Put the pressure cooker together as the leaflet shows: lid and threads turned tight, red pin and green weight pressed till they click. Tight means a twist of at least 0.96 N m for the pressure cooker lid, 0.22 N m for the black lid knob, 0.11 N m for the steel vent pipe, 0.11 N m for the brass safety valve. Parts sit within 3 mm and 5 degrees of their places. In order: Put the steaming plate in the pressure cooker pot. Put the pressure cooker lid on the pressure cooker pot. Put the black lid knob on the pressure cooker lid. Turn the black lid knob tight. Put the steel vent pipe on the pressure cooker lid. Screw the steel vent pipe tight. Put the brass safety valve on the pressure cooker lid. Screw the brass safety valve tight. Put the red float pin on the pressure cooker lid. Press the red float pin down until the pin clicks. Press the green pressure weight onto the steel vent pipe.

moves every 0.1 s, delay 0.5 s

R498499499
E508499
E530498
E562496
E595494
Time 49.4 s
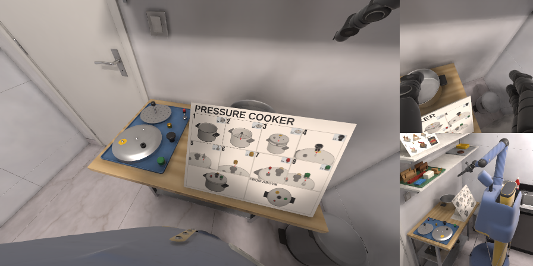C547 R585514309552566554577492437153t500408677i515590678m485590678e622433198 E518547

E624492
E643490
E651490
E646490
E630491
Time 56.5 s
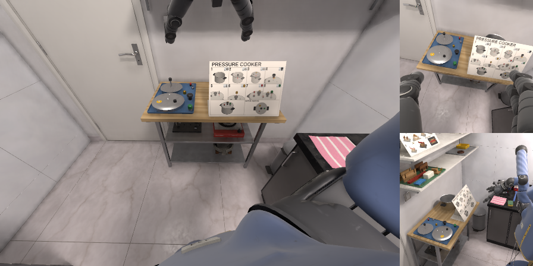C544 R504515345499566575599492508153t500408677i515590678m485590678e608434291 E474544

R499496498
R499491498e503494501
R499486498e503488502
R499481498e503483503
R500478498e504482501
R500473499e505481500
R500473498e505481500
R499475498e504481501
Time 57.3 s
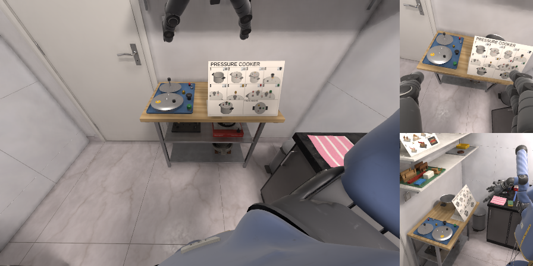C544 R503515345499566575599492508153t500408677i515590678m485590678e608433291 E474544

R499477498e503480501
R499477499e503480502
R499477498e503481502
R499479498e503481502
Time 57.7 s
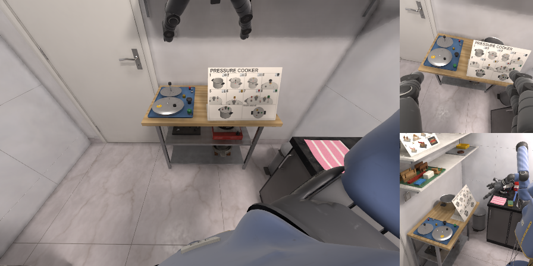C544 R503514345499566575599492508153t500408677i515590678m485590678e609433291 E474544

R500478498e504481501
R500478498e504481502
R499477498e504481502
R499479498e503481502
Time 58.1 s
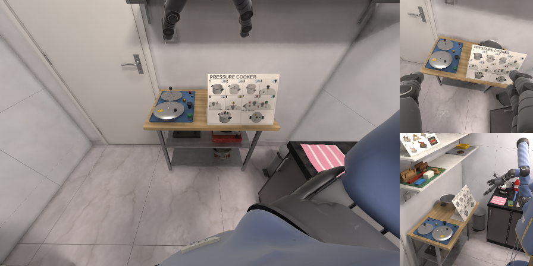C544 R503513345499566575599492508153t500408677i515590678m485590678e608433291 E474544

R499478498e503481501
R499479498e503481502
R500478498e504481502
R500477499e504481502
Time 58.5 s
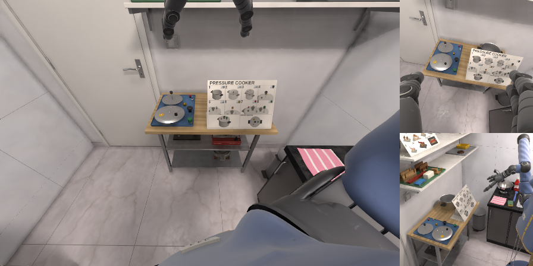C544 R503513345499566575599492508153t500408677i515590678m485590678e608432291 E474544

R499477499e504481502
R499478498e503481502
R499478498e503481502
R499477498e504481502
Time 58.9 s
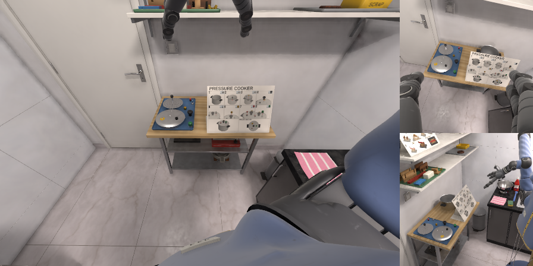C544 R503513345499566575599492508153t500408677i515590678m485590678e608432290 E474544

R499477498e504481502
R500481498e503481503
R500486498e502482505
R499490498e502489504
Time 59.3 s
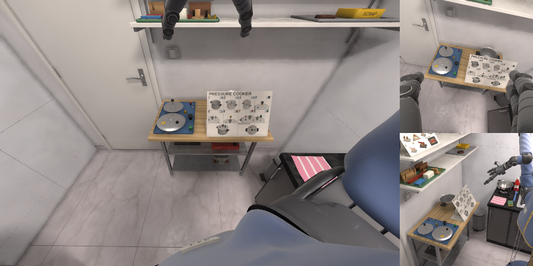C544 R503513345499566575599492508153t500408677i515590678m485590678e608432290 E474544

Re503497502
hold
hold
hold
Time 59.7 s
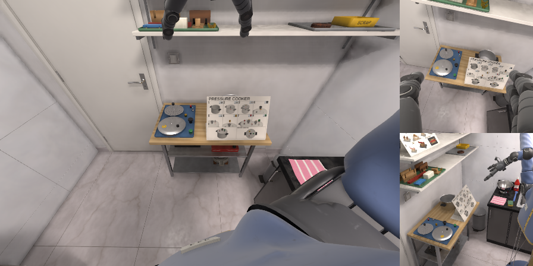C544 R503514345499566575599492508153t500408677i515590678m485590678e608432291 E474544

R499495498
R499491498e504495502
R500486498e504488503
R500481498e504482503
R499477498e504481502
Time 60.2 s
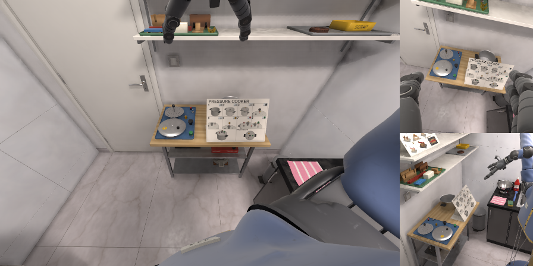C544 R503515345499566575599492508153t500408677i515590678m485590678e608433291 E474544

R499472498e505480500
R499471498e505481499
R499473498e505481500
R499477497e504482502
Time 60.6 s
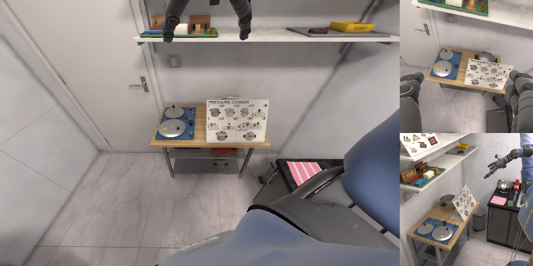C544 R503515345499566575599492508153t500408677i515590678m485590678e608432291 E474544

R499478498e504481502
R499478498e504481502
R500478498e504481502
R500478497e504481502
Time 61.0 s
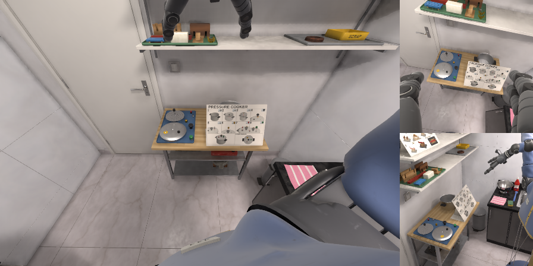C544 R503513345499566575599492508153t500408677i515590678m485590678e608432290 E474544

R499477498e504481502
R499477498e504481502
R499478498e504481502
R499477498e504481502
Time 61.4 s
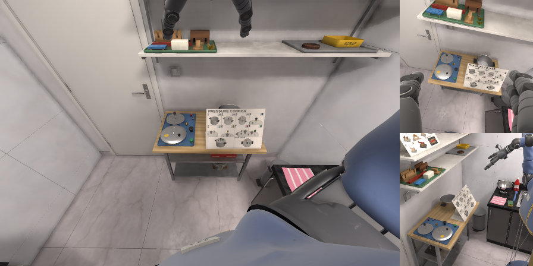C544 R503513345499566575599492508153t500408677i515590678m485590678e608432290 E474544

R499478498e504481502
R499479498e504482502
R500478498e504482502
R500477497e505482502
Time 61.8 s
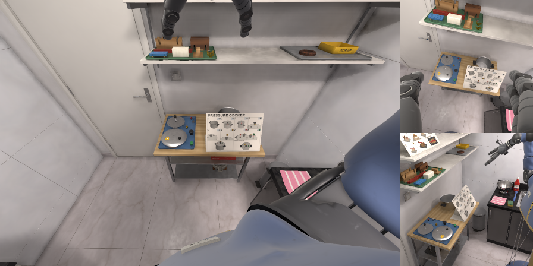C544 R503513345499566575599492508153t500408677i515590678m485590678e608432290 E474544

R499477497e504481502
R499477498e504481502
R499478498e504481502
R499479498e504481503
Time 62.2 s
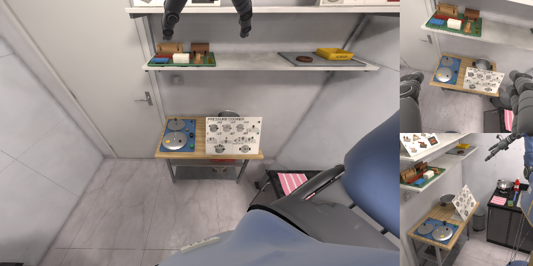C544 R503513345499566575599492508153t500408677i515590678m485590678e608432290 E474544

R499482498e503481504
R499486498e503484505
R499491497e504492504
hold
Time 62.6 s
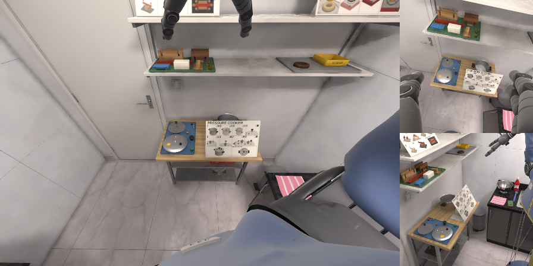C544 R503513345499566575599492508153t500408677i515590678m485590678e608432290 E474544

hold
hold
R499499499
R499500500499500501500
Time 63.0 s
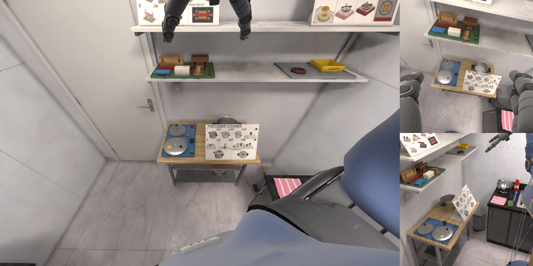C544 R503515345499566575599492508153t500408677i515590678m485590678e607433291 E474544

R500502501498500502500e511506502
R501504504498501504500e514507501
R501506505497501505500e516509502
R500509507495501507500e520513504
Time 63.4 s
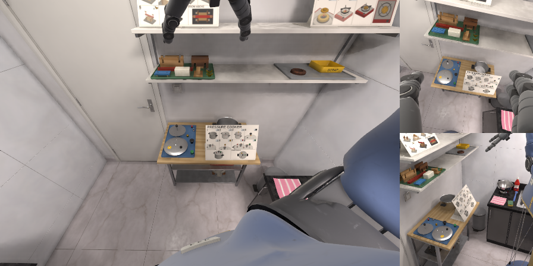C544 R503515345499566575599492508153t500408677i515590678m485590678e607433291 E474544

R500511509494501508500e524515505
R500513511494501510500e527517506
R500515511493501511500e530520507
R500516512492502513500e533523507
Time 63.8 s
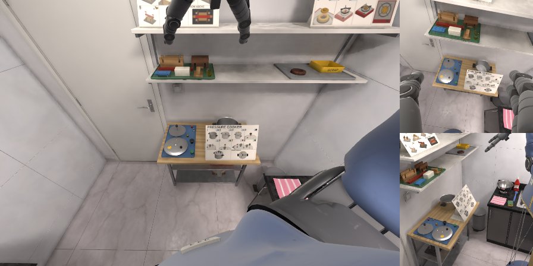C544 R504517347497568573600496507153t500408677i515590678m485590678e611435292 E474544

R499517512491502514500e535526507
R498519512490502516500e537529508
R497520512489502517500e538532509
R496519512488503519500e539535509
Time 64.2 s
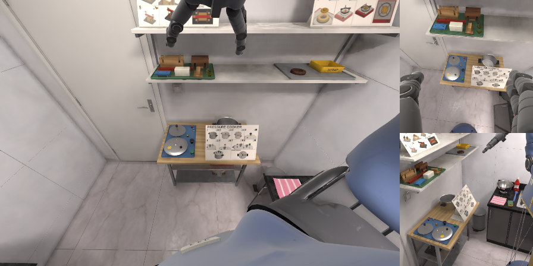C544 R503523352490574567599509505153t500408677i515590678m485590678e619441293 E474544

R495519511487503520500e539538509
R494519510487503521500e539541510
R492518509487503521500e538543511
R491517508486503522500e537546511
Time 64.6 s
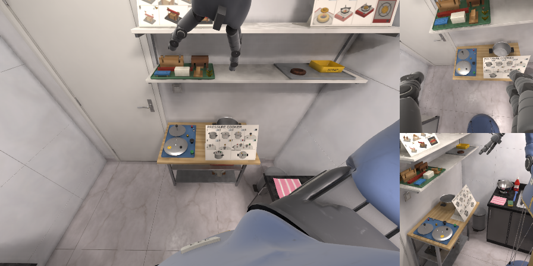C544 R503532357476579557595530498153t500408677i515590678m485590678e631450296 E474544

R490515507485503523500e537549511
R490513506485504523500e536551512
R490511506485504523500e533552512
R490509506485504523500e531552511
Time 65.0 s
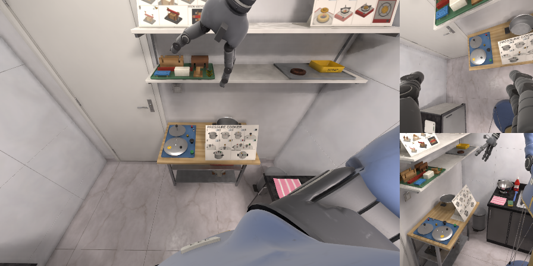C544 R500540362456579543583554486153t500408677i515590678m485590678e644463299 E474544

R490507505485504523500e528553511
R491506505486504522500e526552511
R492505505486503521500e523552511
R492503504486503520500e520550510
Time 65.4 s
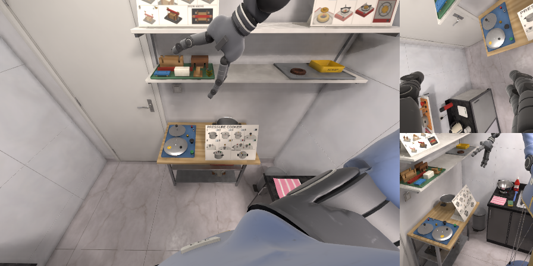C545 R495547366435569530561572467153t500408677i515590678m485590678e656479303 E474544

R493503504486503519500e517549509
R494502504487503517500e515545508
R495501504488503516500e512543508
R496501504490503514500e510537506
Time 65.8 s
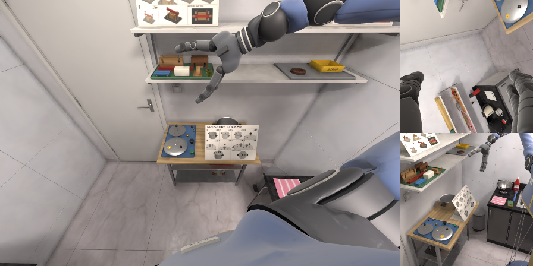C545 R491550368417551522534578448153t500408677i515590678m485590678e664497308 E474544

R496501503491502513500e507531505
R496501502492502511500e506525503
R497500502493501509500e505521502
R497500501494501507500
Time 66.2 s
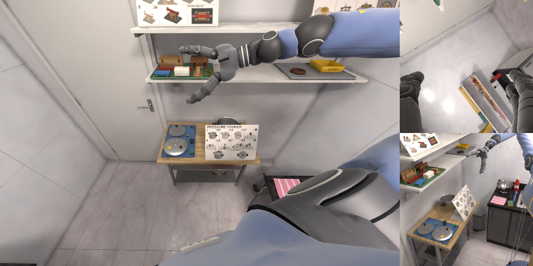C545 R488551371407532517512571431153t500408677i515590678m485590678e669513312 E474544

R498500501496501505500
R498500500497501503500
R498498499499500502500
hold
